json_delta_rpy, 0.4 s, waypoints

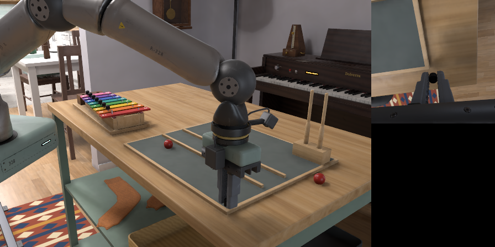R 708 -109 843, 0 -1 -100, 75 -67 1, 13. Base. Camera 776 -671 1186, -24 91 -32, 97 26 0

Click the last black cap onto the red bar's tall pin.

{"arm": {"position": {"x": -103.0, "y": 94.5, "z": 22.3}, "rotation": {"roll": 0.0, "pitch": 0.2, "yaw": 0.0}, "grip": 0.00}}
